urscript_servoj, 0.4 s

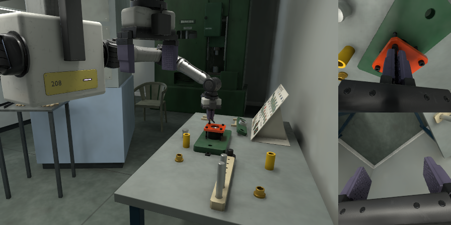R joints 107 33 -87 99 106 -100 85, 504 -125 1258, 0 0 -100, 30 95 0, 94. L joints 72 91 -97 96 87 -65 -49, 354 614 948, -1 0 -100, 81 59 0, 5. Torso joints 412. Base. Camera 791 -517 1288, -50 82 -26, 85 52 1
servoj([1.8645, 0.5716, -1.5136, 1.7312, 1.8507, -1.7410, 1.4918]) # right
rq_move(0) # right
servoj([1.2634, 1.5957, -1.7004, 1.6795, 1.5255, -1.1430, -0.8491]) # left
rq_move(240) # left
set_torso([0.412])
set_base([0.000, 0.000, 0.0000])

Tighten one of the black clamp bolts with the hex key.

servoj([1.2478, 1.6000, -1.6872, 1.6889, 1.5206, -1.1397, -1.1211]) # left
rq_move(255) # left
